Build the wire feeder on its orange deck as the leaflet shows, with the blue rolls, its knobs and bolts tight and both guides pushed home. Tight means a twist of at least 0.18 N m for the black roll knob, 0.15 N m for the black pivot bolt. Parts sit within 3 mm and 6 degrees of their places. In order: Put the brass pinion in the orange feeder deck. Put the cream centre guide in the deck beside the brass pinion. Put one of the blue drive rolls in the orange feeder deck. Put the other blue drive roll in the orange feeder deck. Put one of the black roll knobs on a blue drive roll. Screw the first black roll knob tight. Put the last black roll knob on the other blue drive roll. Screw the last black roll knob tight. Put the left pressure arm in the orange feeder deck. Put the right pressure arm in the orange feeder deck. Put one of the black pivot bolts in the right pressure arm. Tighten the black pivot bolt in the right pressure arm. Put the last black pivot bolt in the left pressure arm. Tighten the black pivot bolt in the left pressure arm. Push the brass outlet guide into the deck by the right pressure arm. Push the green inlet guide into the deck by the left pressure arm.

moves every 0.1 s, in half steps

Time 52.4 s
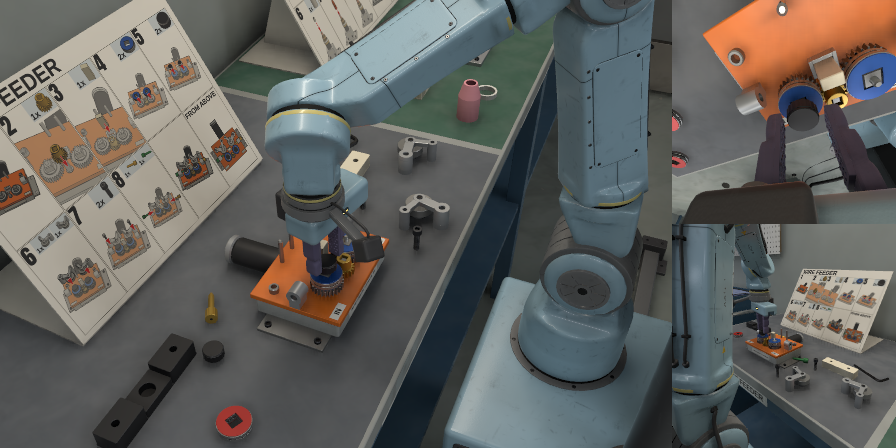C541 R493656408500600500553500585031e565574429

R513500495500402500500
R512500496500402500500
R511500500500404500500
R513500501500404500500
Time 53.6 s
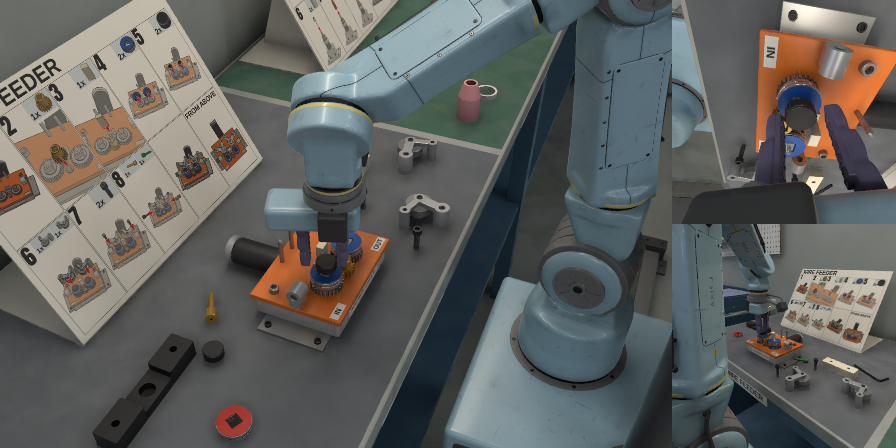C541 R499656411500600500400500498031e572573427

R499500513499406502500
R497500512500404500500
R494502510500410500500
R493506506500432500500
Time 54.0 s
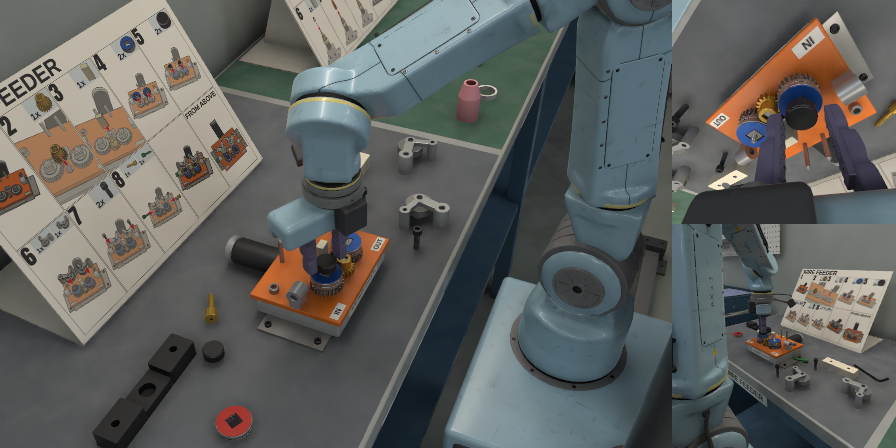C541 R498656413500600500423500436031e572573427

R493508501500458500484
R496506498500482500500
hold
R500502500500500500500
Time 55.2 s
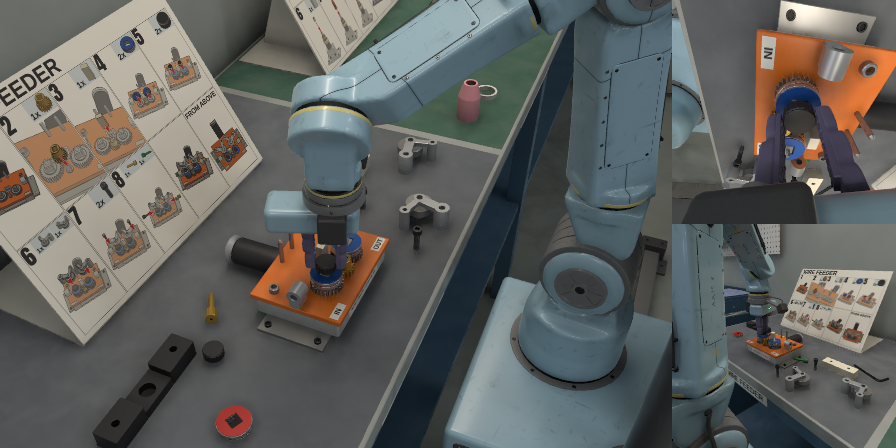C541 R499657410500600500401500515024e571573427

R496502490500594500500
R496502490500596500500
R493502491500594500500
R490502492500594500500
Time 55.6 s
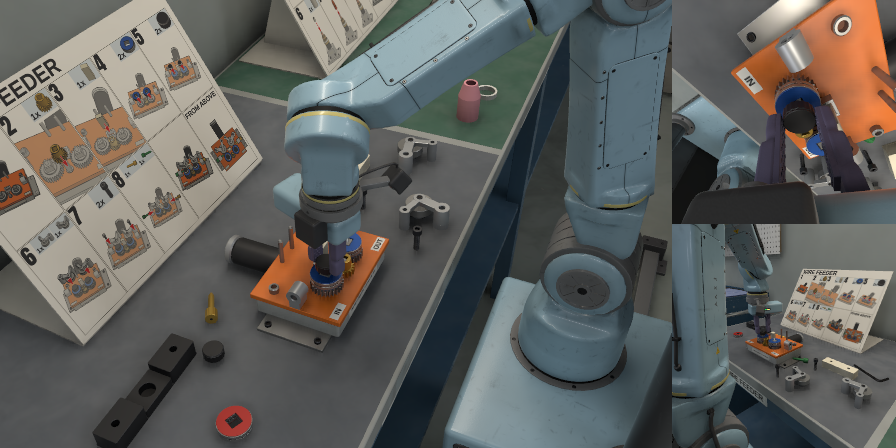C541 R498657408500600500434500576024e570573427

R490502494500594500500
R489502495500596500500
R488502497500598500500
R487502499500598500500e487502510
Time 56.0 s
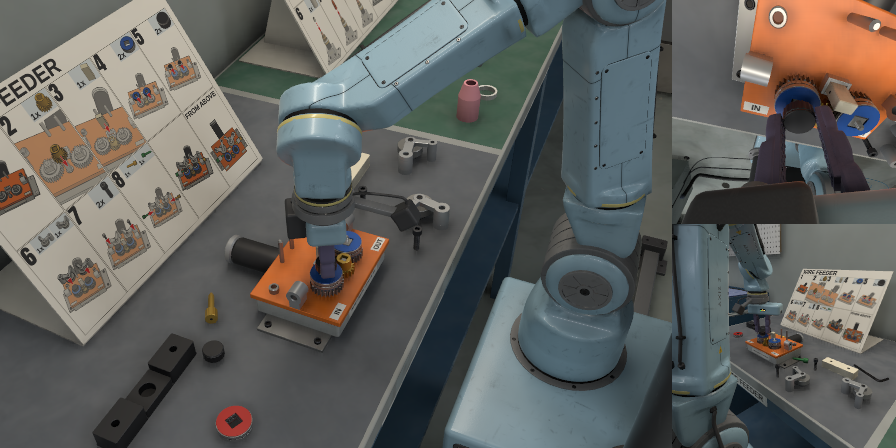C541 R496657408500600500500500600025e568574428

R487502499499598502500e487502510
R488502502499598502500
R490502504500600500500
R491502507498600499500
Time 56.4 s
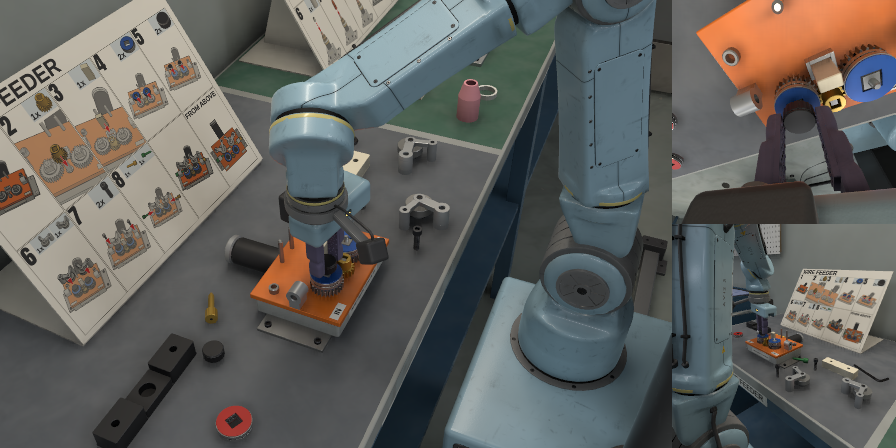C541 R494657408500600500567500574024e566574429

R491502507500602500500
R492504510500604500500
R495504511500606500500
R497504512500608500500
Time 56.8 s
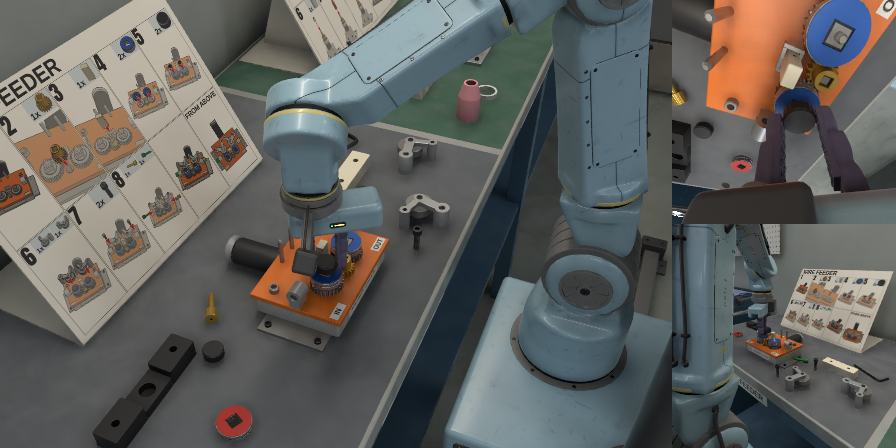C541 R493657410500600500600500507024e565574429

R499504513499608502500
R502504512499606502500
R504504510500598500500
R505502509500582500500
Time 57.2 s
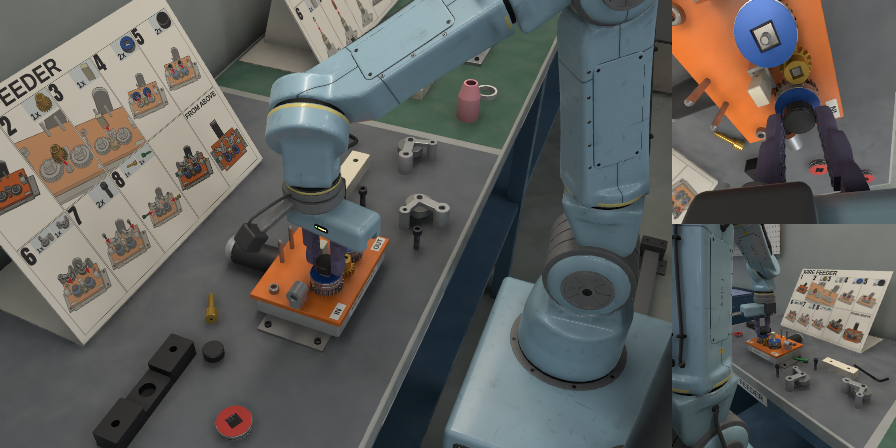C541 R493657413500600500578500438024e566574429

R504502506500556500500
R503502503500532500500
hold
R500502500
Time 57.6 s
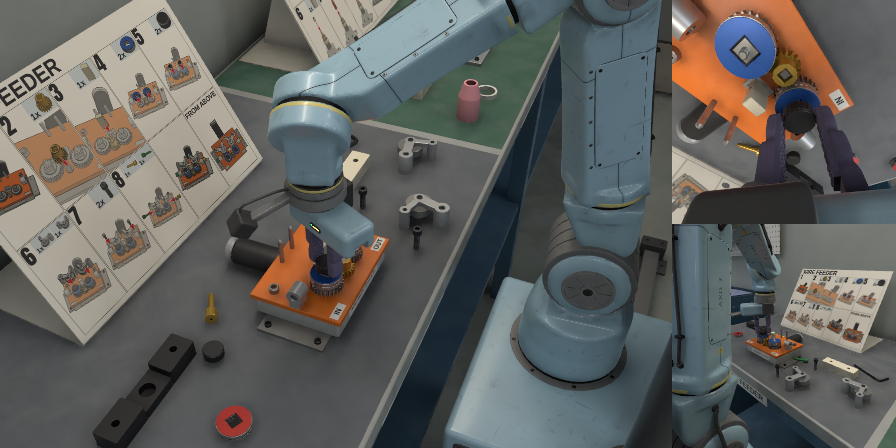C541 R494657413500600500564500423024e567574428

hold
hold
R500502500500502500514
R500502500500502500506
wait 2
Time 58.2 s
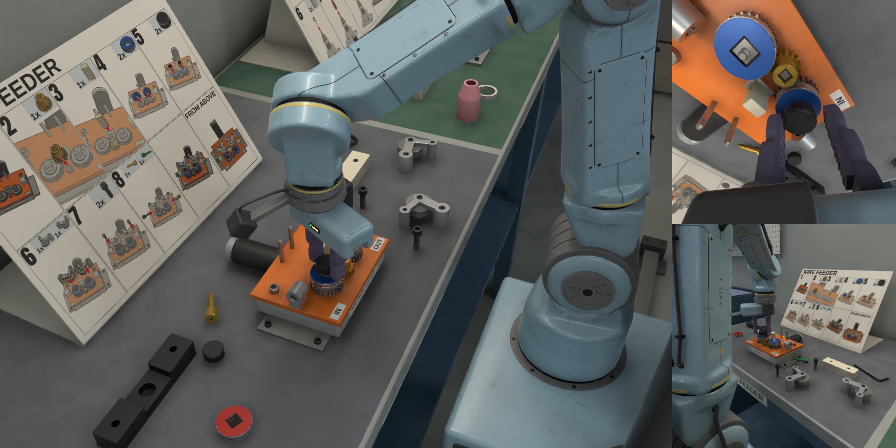C541 R494658413500600499563500423030e567574428

R500498500500494500500
R496492500500480500500
R494490500500464500500
R493494497500446500500
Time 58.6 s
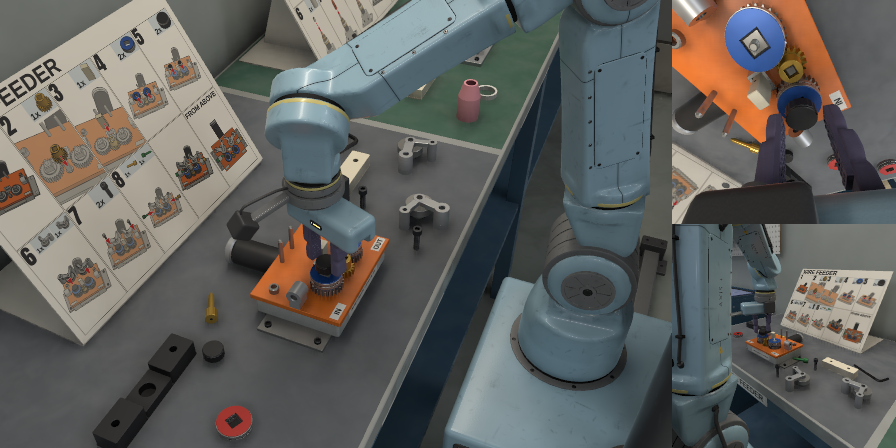C541 R493656413500600499574500433030e567574428

R494500493500428500500
R496500490500410500500
R498500488502398501500
R501500487502396501500
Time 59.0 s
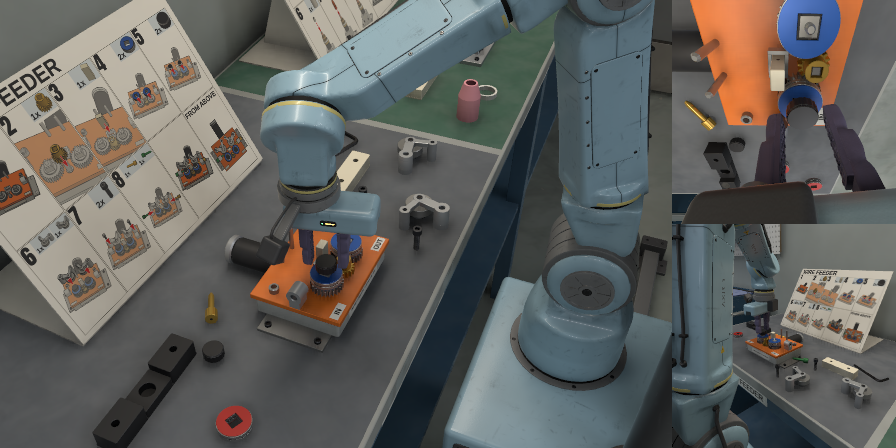C541 R492656411500600500600500491030e565574429

R502500486500396500500
R504500486500398500500
R506500490500400500500
R508500490500398500500
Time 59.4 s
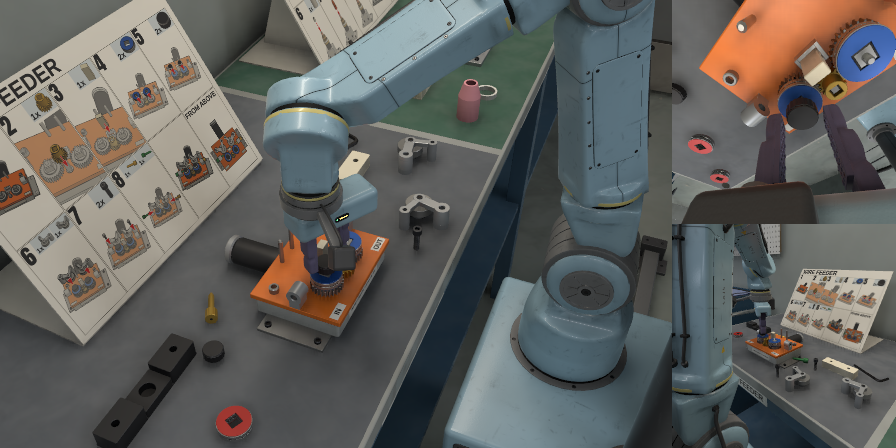C541 R493656409500600500583500555030e565574429

R510500491500400500500
R511500494500400500500
R512500496500402500500
R512500498500402500500
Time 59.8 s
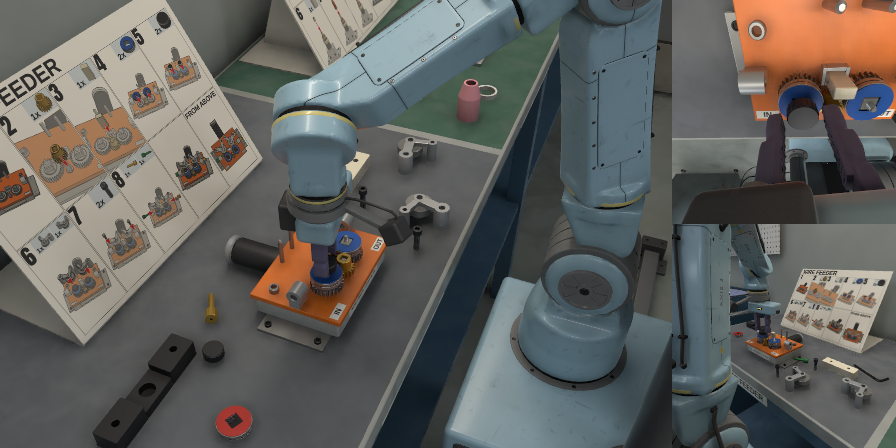C541 R495656407500600500514500599030e567574428

R513500501500406500500
R511500505500408500500
R510500506500408500500
R510500506500408500500
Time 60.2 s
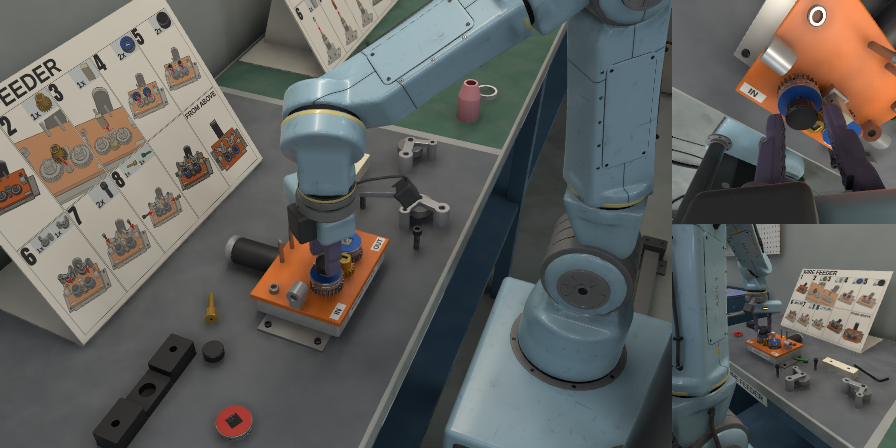C541 R497656408500600500446500584030e570573427

R508500508499406502500
R505500509499406502500
R504500510500406500500
R504500512500408500500
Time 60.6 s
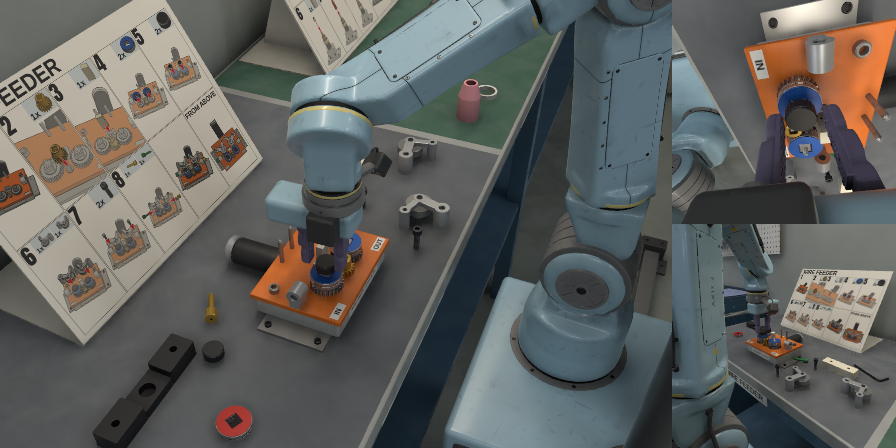C541 R499656409500600500404500529030e572573427

R501500513500408500500
R499500513500408500500
R497500512500406500500
R495500511499408502500
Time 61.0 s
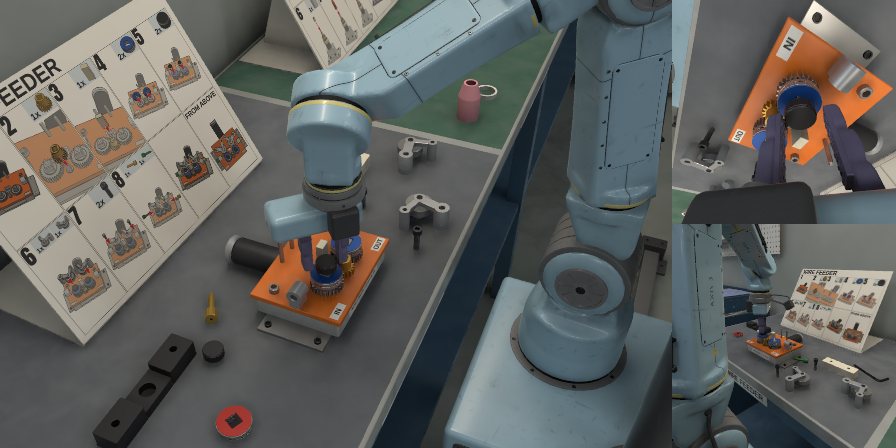C541 R499656412500600500408500461030e572573427

R493506506499432502500
R494510500500460500485
R496508498
R498504499500494500500
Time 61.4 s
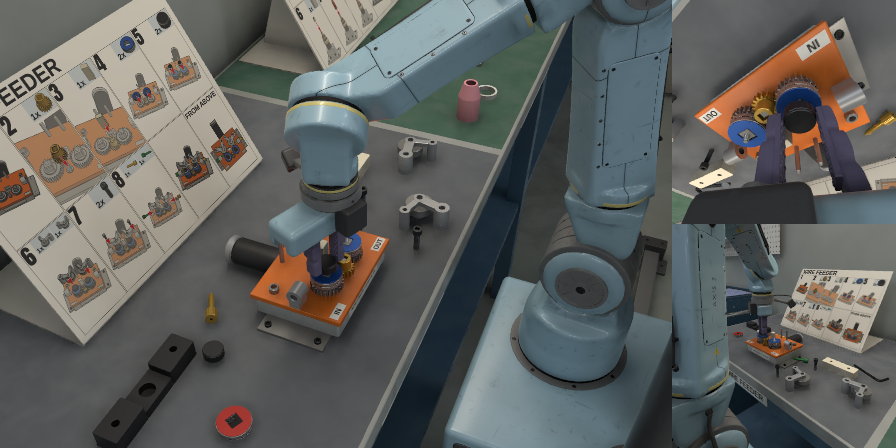C541 R498657413500600500427500431025e571573428

hold
R499504497500506500500
R502504496500530500500
R502504494500556500500
